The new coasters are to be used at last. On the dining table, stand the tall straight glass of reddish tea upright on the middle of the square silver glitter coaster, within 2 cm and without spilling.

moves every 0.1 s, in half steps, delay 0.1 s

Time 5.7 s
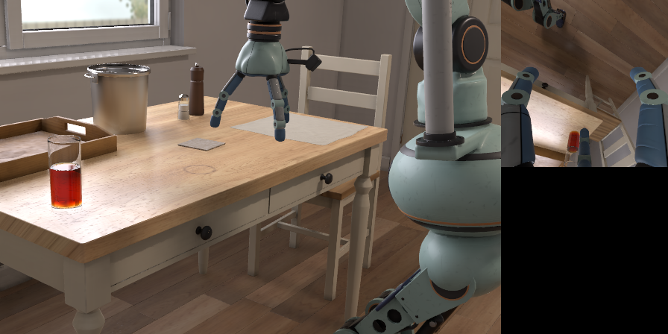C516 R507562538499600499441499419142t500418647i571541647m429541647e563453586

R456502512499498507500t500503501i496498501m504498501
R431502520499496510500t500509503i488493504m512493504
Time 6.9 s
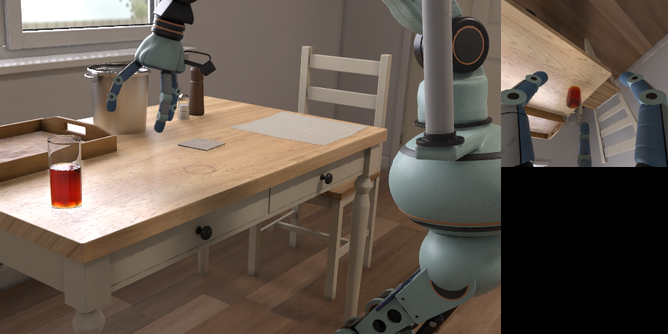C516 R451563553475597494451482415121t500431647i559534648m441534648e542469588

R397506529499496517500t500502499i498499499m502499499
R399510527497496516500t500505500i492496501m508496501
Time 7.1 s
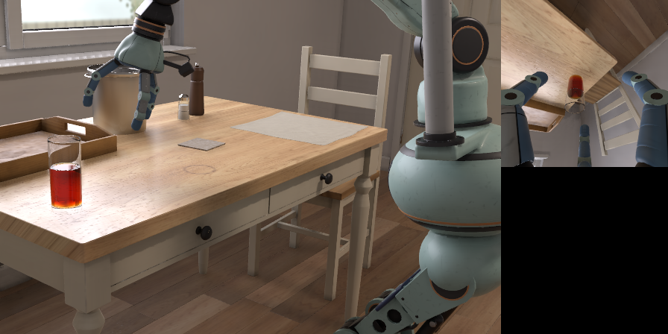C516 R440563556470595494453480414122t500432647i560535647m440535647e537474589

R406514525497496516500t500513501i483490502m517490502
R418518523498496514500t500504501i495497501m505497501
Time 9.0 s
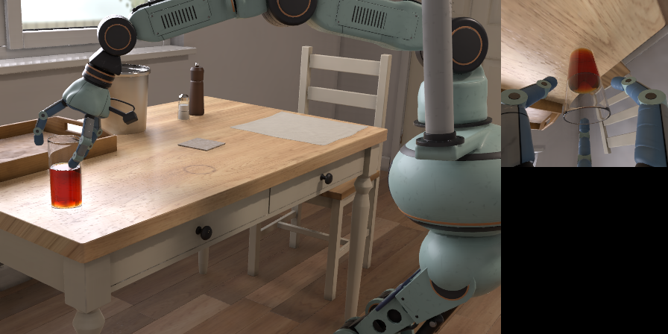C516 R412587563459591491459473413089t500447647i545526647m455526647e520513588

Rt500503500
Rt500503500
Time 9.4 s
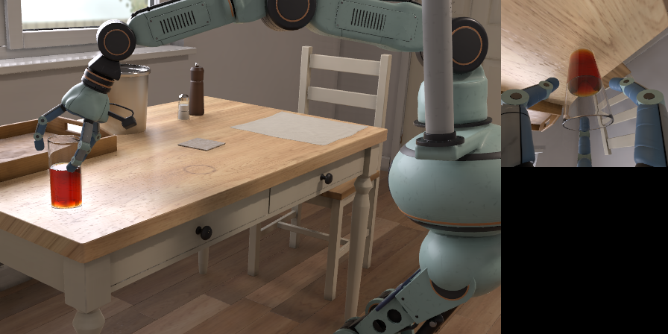C516 R412588563459591491459473413084t500450647i543525647m457525647e520513588

Rt500505500i496498500m504498500
Rt500505500i496498500m504498500
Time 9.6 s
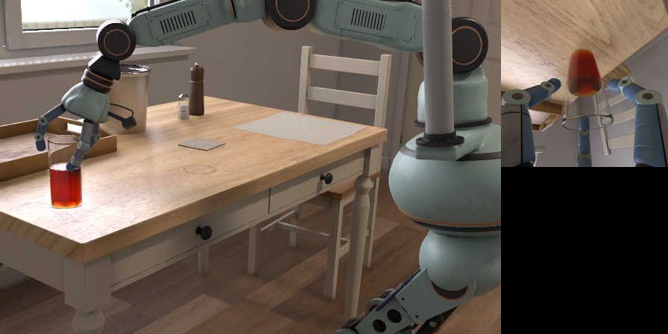C516 R412588563459591491459473413077t500452647i540523647m460523646e520513588

Rt500505500i496497500m504497500
Rt500505500i496497500m504497500
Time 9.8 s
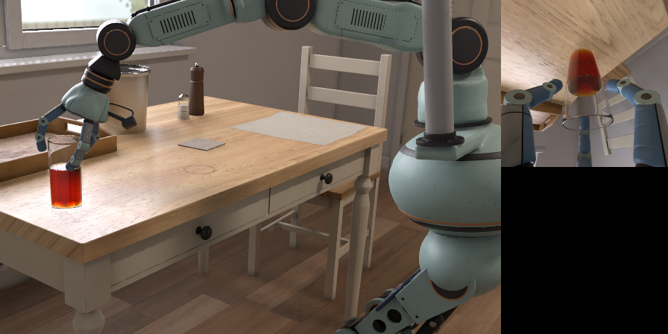C516 R412588563459591491459473413071t500456647i538522647m462522647e520513588

Rt500505500i496497500m504497500
Rt500505500i495498500m505498500
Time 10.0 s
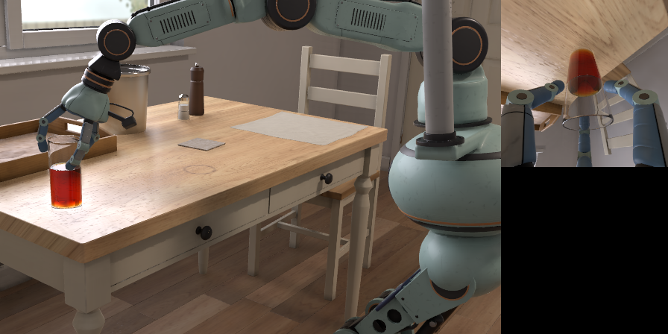C516 R412588563459591491459473413067t500458647i536521647m464520647e520513588

Rt500505500i499500500m505498500
R500500500t500501500i498499500m502499500
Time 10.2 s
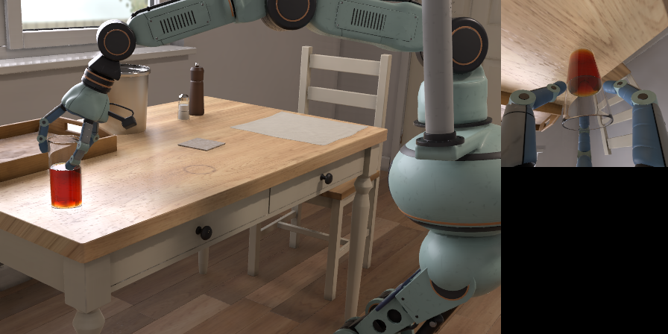C516 R412588563459591491459473413063t500462647i535520647m466519647e520513588

Rt500510497i487492496m512493496
Rt500518494i476486491m523487491
Rt500523492i470482487m530483487
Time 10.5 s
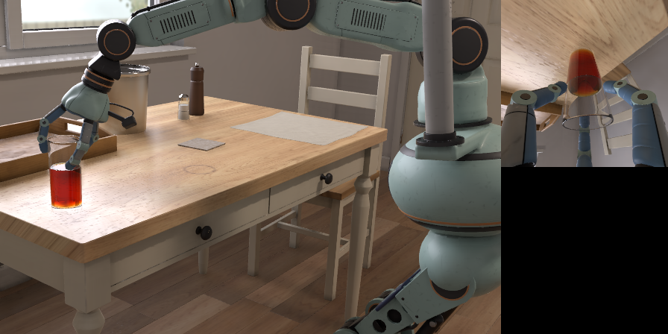C516 R412588563459591491459473413062t500462647i535520647m466519647e520513588

hold
Rm528485488
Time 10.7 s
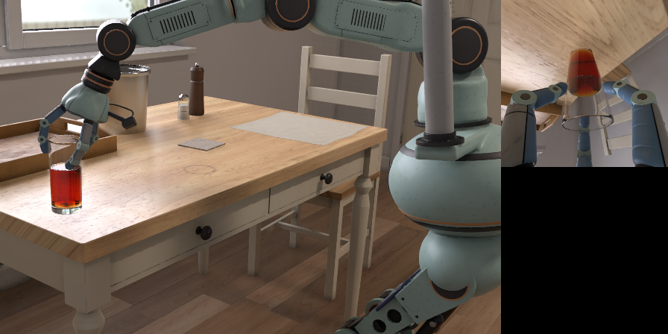C516 R412588563459591491459473413059t500464646i534519646m468518646e520513588

Rm527485488
hold
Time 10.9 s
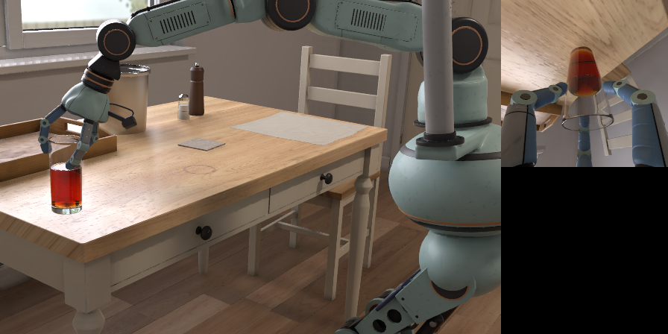C516 R412588562459591491459473413058t500464646i534519646m468518646e520513588

R500498500
R500490500
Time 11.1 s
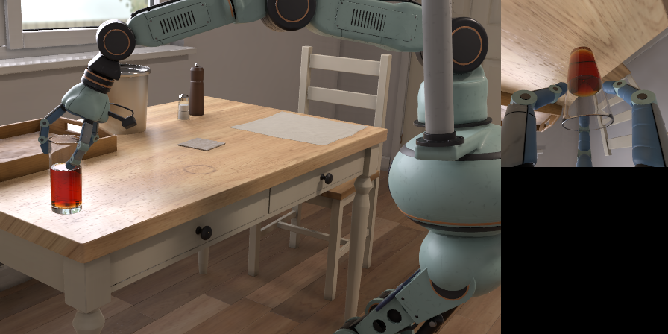C516 R412588562459591491459473413058t500464646i534519646m468518646e520513588

R502480501500500500500
R509466502501500496500
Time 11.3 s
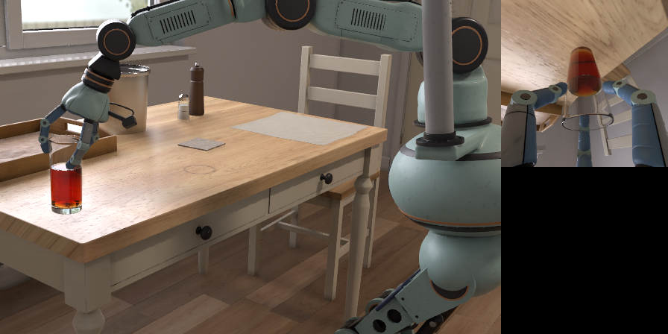C516 R412587563459591491459473413058t500463646i534518646m469518646e520512588

R516456503502500494500i469485488
R516460503501500496500
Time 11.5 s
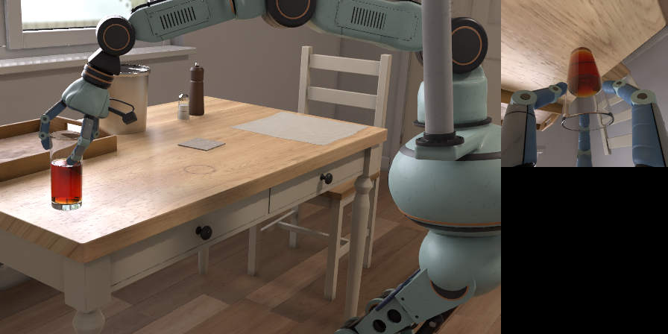C516 R413583563461592492459474413058t500463646i534518646m469518646e521509588

R516472503500500497500
R509486502500500497500
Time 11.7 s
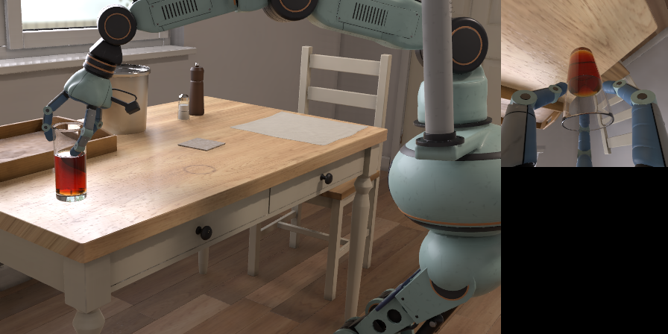C516 R414580563462592492458475413058t500464646i534519646m469518646e521507589

hold
hold
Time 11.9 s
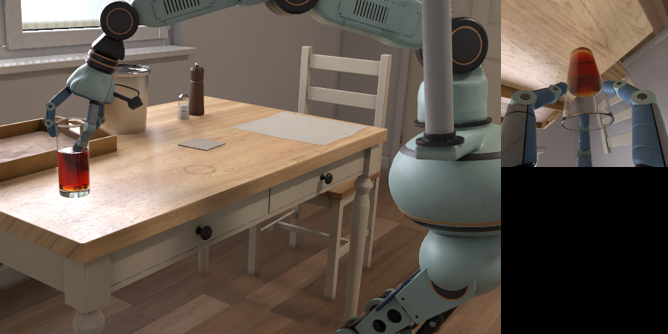C516 R415579563463593492458475413058t500464646i534519646m469518646e522505589

hold
R505494512500502500500
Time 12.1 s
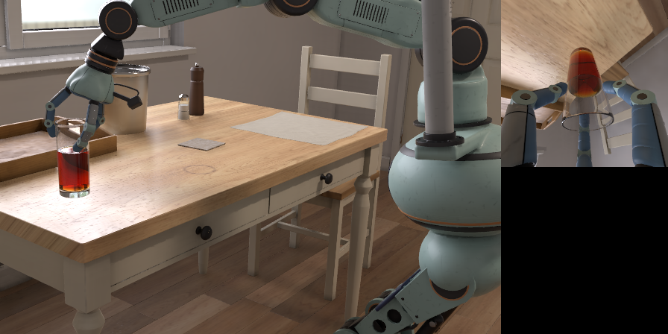C516 R415579563463593492458476413058t500464646i534519646m469518646e522506589

R512492526500504500500
R521488546500508500500
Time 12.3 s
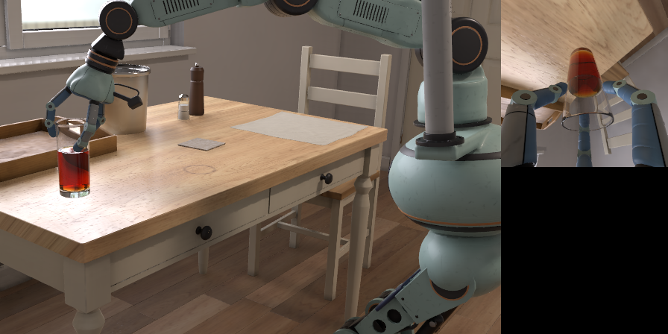C516 R416579565463593492457476413058t500464646i534519646m469518646e522503590

R528486563500510500500
R536484582500514500500
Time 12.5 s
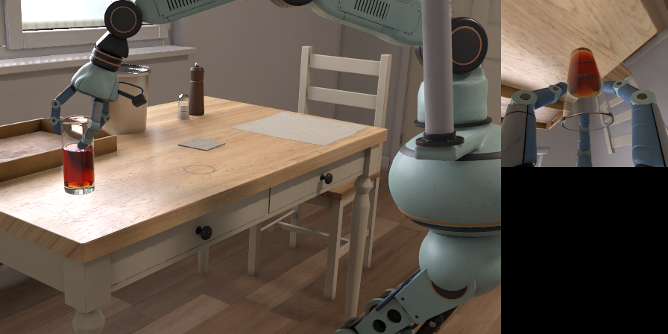C516 R418578571463593494454476414058t500464646i534519646m469518646e524496594

R541486594500516500500
R541490600500516500500i470484487m527487489
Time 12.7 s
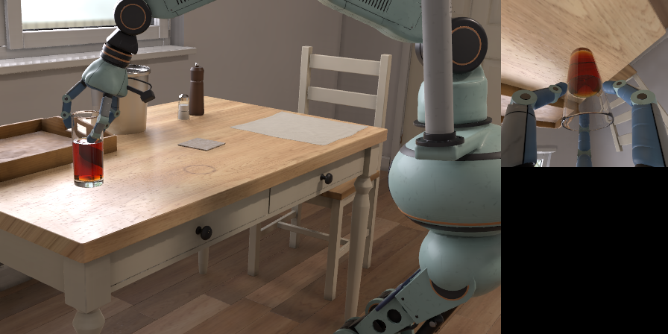C516 R421577577462592495451475416058t500464646i534519646m469517646e526492597

R543494601501518498500
R543494599501518498500
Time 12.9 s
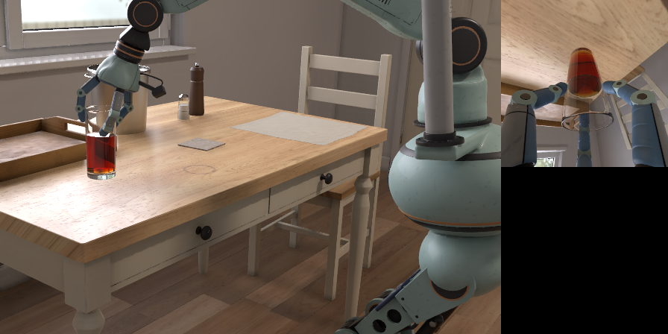C516 R425576589462592497446475420058t500464646i534519646m469518646e529485602

R543496601501516498500
R541496597500516497500
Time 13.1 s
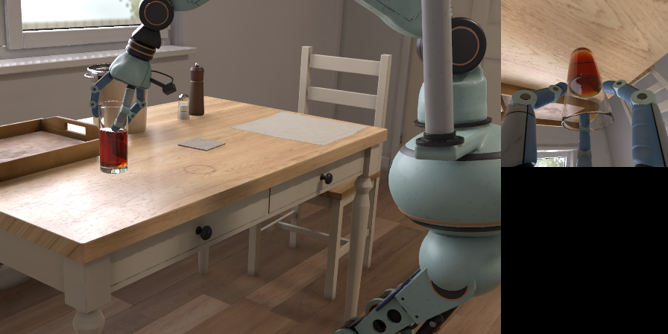C516 R431576602462592501440475424058t500464646i534519646m469518646e533478609

R541496597498518499500
R541498600500518500500
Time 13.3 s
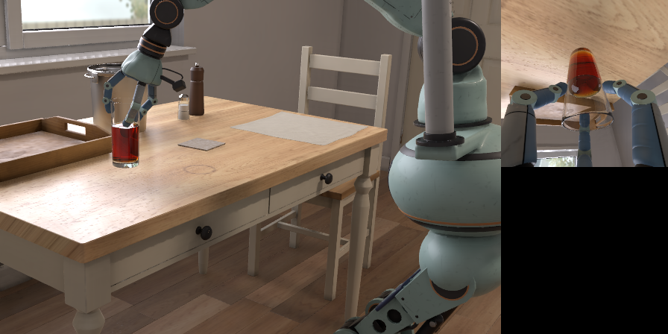C516 R434576610462593502436476427058t500464646i534519646m469518646e534477612

R543498601501516498500
R541496600501516498500
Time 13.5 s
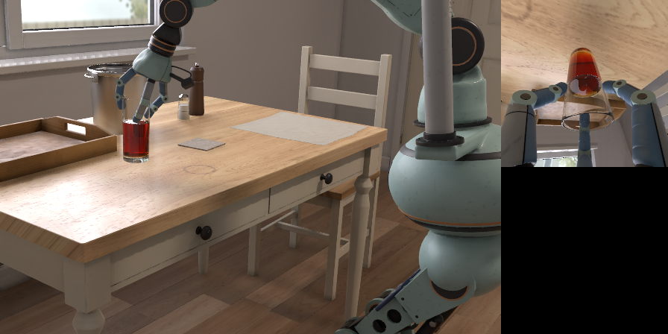C516 R440576624462592505430475433058t500464646i534519646m469518646e538473619

R543496599500518500500
R541496600500518500500
